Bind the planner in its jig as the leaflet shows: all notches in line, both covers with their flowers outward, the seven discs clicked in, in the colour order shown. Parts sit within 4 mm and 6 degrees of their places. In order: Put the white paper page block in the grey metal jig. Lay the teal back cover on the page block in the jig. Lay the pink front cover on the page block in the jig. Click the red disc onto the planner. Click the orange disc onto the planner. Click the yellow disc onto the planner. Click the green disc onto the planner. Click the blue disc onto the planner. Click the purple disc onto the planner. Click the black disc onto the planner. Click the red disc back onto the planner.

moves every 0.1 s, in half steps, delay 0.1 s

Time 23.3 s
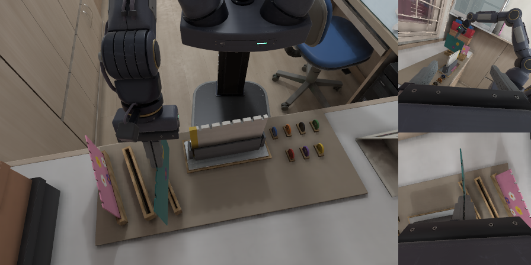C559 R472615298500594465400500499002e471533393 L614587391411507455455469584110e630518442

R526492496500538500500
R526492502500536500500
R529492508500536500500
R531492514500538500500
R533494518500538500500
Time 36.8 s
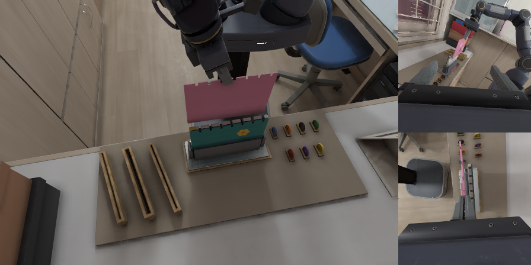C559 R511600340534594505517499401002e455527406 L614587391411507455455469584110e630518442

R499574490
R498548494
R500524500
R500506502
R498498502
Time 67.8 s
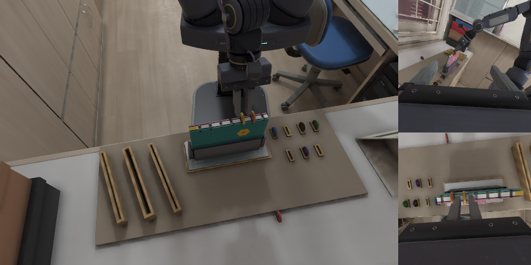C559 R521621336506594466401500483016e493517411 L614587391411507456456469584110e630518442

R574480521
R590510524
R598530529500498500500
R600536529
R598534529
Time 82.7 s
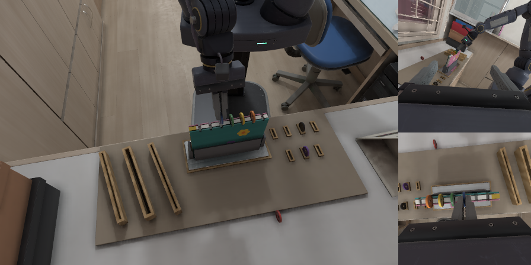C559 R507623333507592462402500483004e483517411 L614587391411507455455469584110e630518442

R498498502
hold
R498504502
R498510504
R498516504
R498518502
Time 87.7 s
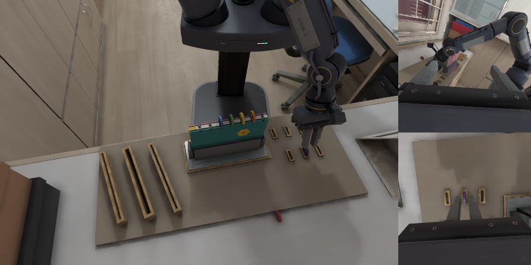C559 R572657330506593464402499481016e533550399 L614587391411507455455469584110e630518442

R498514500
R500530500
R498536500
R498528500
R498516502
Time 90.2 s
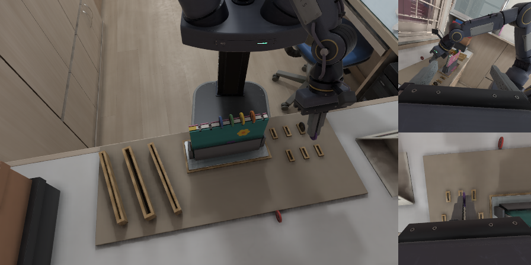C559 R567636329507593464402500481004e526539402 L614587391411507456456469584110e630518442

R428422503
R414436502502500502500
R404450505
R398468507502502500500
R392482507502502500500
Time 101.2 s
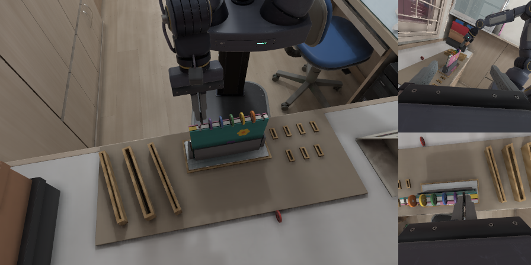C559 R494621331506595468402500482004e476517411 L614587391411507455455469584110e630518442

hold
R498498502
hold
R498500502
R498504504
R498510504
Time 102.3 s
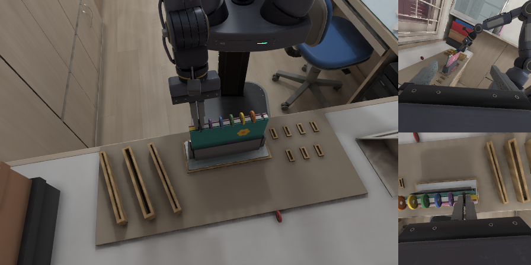C559 R493628331505595468402500482004e476519407 L614587391411507455455469584110e630518442

R498504502502500500500
R498496502
R496488504
R498486504
hold
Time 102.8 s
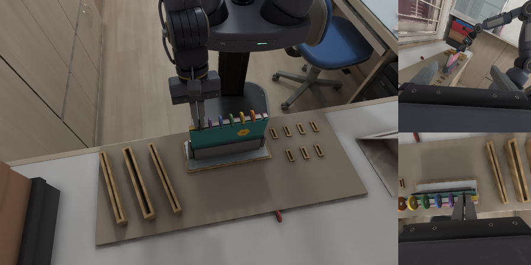C559 R493627331505595468402500483004e476520407 L614587391411507456456469584110e630518442

hold
hold
R496506504
R496512504
R498510504
hold
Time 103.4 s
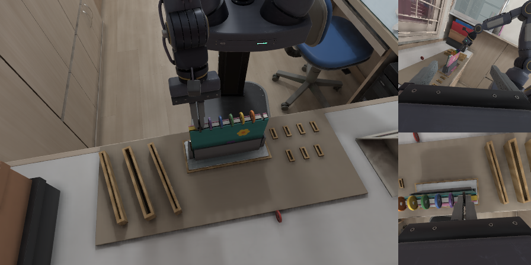C559 R493628331506595468402500483004e476520407 L614587391411507455455469584110e630518442

hold
R498504504502500500514
R498504504502500500512
hold
hold
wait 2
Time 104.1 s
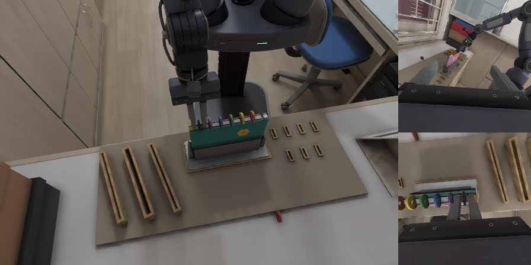C559 R493628332505595469402500483016e476520407 L614587391411507456456469584110e630518442

R498484500
R500458500
R507434508
R517424519
R528426526
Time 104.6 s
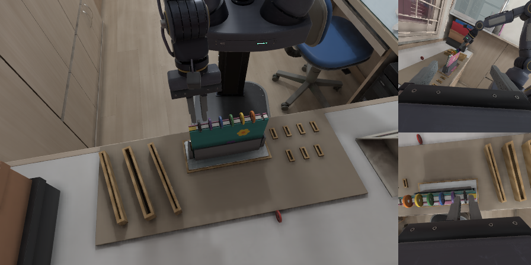C559 R494620332506595469402500483016e475517411 L614587391411507456456469584110e630518442

R538434531502500500500
R540448529
R532460524502500500500
R519476517
R507490508
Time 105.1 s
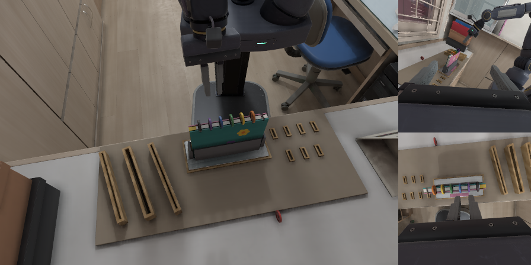C559 R503605339505595470402500483016e476511422 L614587391411507456456469584110e630518442

hold
hold
R516514477498500500500
R535530450496500500500
R547540431496500498500
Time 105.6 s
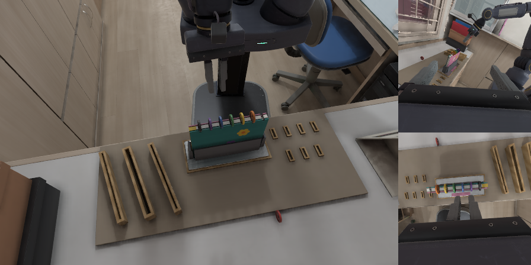C559 R505605338505595469402500483016e478512420 L614587391411507456455469584110e630518442

R553542424494500498500
R555542424492498499500
R557544422492498499500
R555544422492500499500
R557546420492500499500
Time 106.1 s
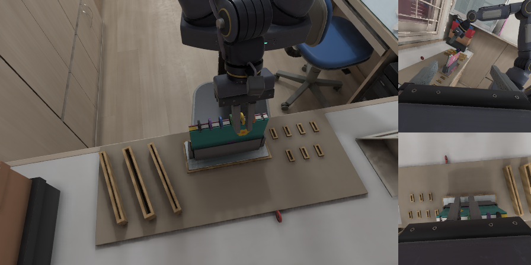C559 R520616317506594465402500482016e491524402 L614587391411507455455469584110e630518442

R557544422492498499500
R559544420492498499500
R557544418490498497500
R555548420490500497500
R545560431492500499500
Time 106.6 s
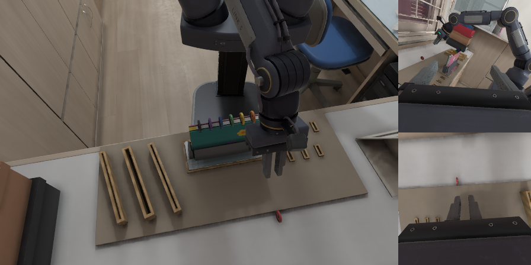C559 R536629295507591459402499481016e503545386 L614587391411507455455469584110e630518442

R538574445494500498500
R522588466
R509594485
R502578496
R498554500
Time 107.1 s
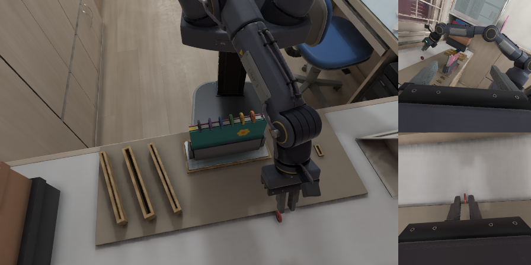C559 R544650283508590456402500481016e511573377 L614587391411507455455469584110e630518442

R498524502
hold
hold
hold
R498520502498502500500
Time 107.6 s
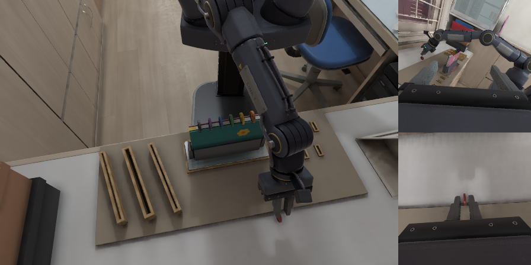C559 R544658282508589456402500481016e511578377 L614587391411507455455469584110e630518442

R498540502498504500500
R498546502
R500532502
R500516502
R498504502
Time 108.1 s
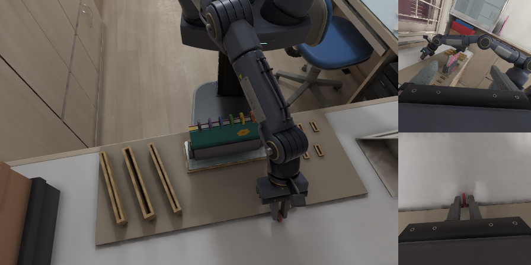C559 R545667282507589455401499483016e513584376 L614587391411507455455469584110e630518442

R498498502
hold
R498498502500502498484
hold
R498498502500500500500
hold
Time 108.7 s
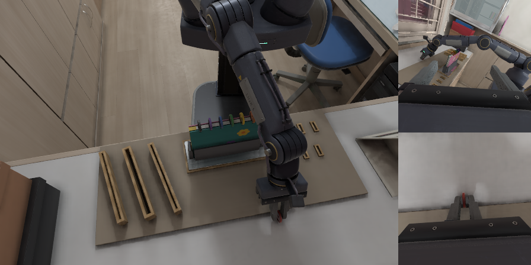C559 R544667282508589455401500484013e512585376 L614587391411507455455469584110e630518442

hold
hold
R498492504
R498466504
R498438502
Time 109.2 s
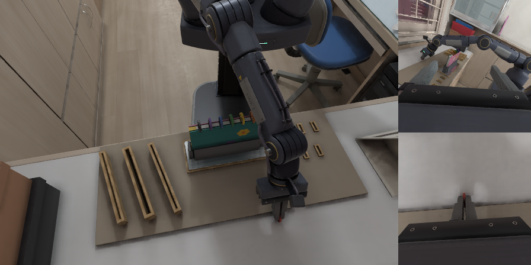C559 R544667283507589455401500483004e513585376 L614587391411507455456469584110e630518442

R498432502
R498442502
R498462502
hold
hold
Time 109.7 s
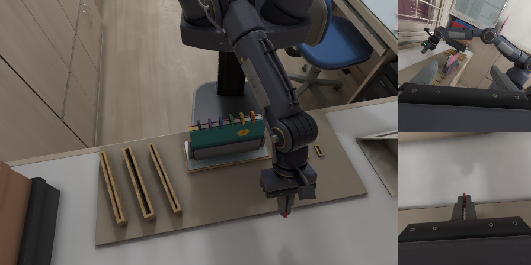C559 R544653282507589455401500483004e512574377 L614587391411507456456469584110e630518442

hold
R497464508
R495430516502500500500
R492410535506500502500
R490418557508500501500
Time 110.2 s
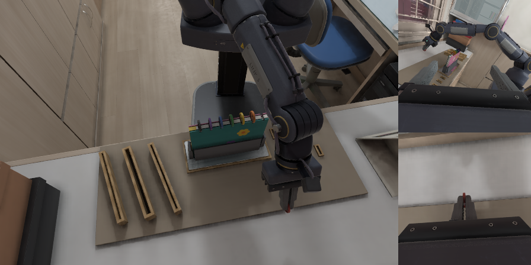C559 R544643285507589456401500483004e511567379 L614587391411507456456469584110e630518442

R485428575508500501500
R482438591508500501500
R481452604508500501500
R481464608508500501500
R479474608508500501500
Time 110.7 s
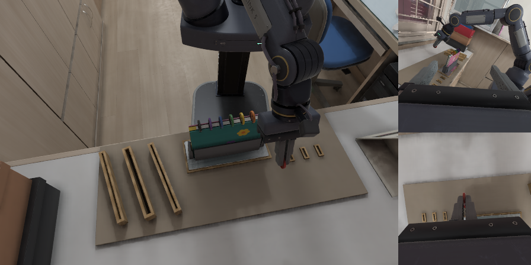C559 R540627307506592462401500483004e507539391 L614587391411507456456469584110e630518442

R479478608506500502500
R479478608506500502500
R481480604506500502500
R485496579506500502500
R487512551
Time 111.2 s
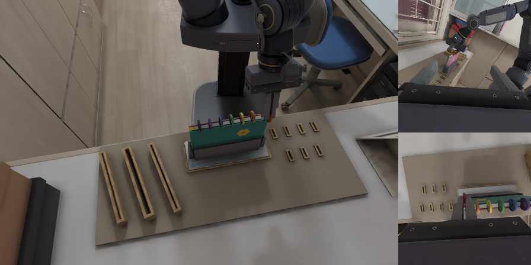C559 R536621334506594466401500483004e501521408 L614587391411507456456469584110e630518442

R492514523
hold
hold
hold
R500504502
R500512502
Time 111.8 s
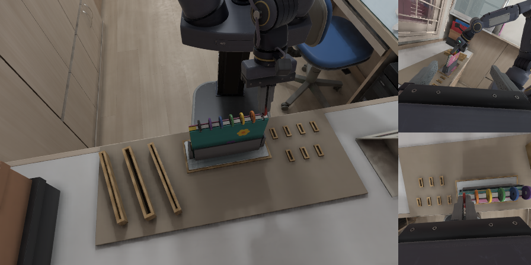C559 R535624339505594467401500483004e501519411 L614587391411507456456469584110e630518442

R498518500
R498518500
R498516502
R498514502
R498508502
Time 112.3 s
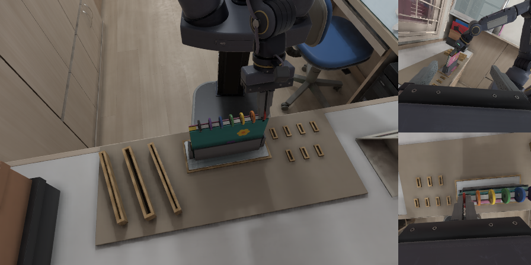C559 R535628339505594467401500483004e503520409 L614587391411507455455469584110e630518442

hold
R498496502
R498488502
R498486502
hold
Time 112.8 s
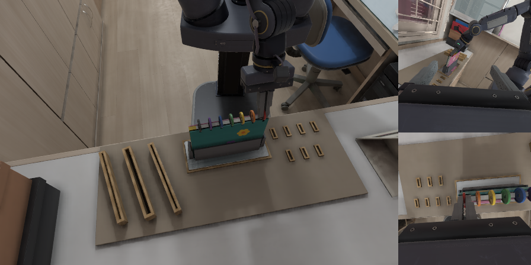C559 R535627338505594468401500483004e502520409 L614587391411507456456469584110e630518442

hold
hold
R500502502
R500508502
R498510502
R498508502
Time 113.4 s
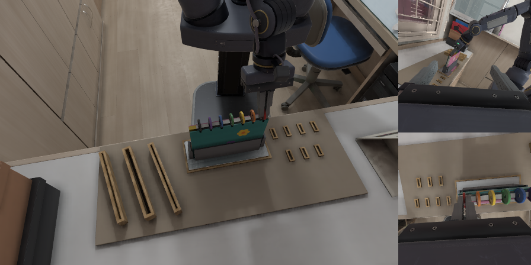C559 R535628338505594467401500483004e503520409 L614587391411507455455469584110e630518442

R496502504
hold
R498500502
hold
hold
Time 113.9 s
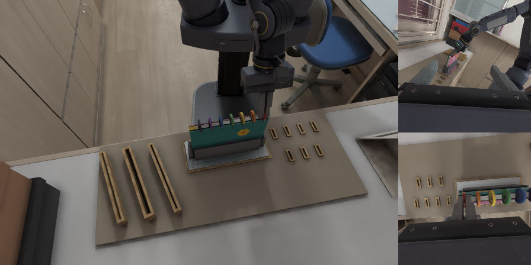C559 R535628338505594467401499483004e503521409 L614587391411507455455469584110e630518442

hold
R498500504502500500514
R498500504502500500512
hold
hold
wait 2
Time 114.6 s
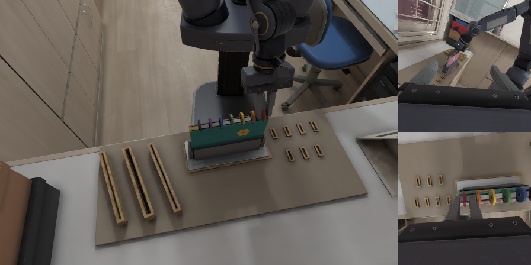C559 R535629339505595468401500483018e503521409 L614587391411507455456469584110e630518442

R496482500
R496452500
R482432501
R458428503
R432438505
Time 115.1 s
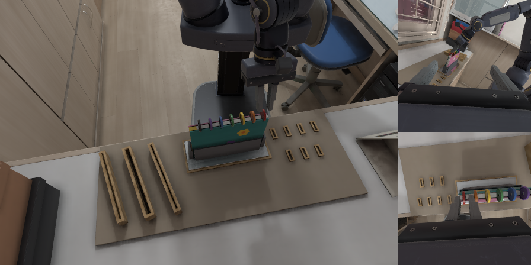C559 R534620338505595468401500483016e499518412 L615587391411507456456469584110e630518442

R414450506502500500500
R408458506
R408462506502502500500
R422468505
R440474502502500500500
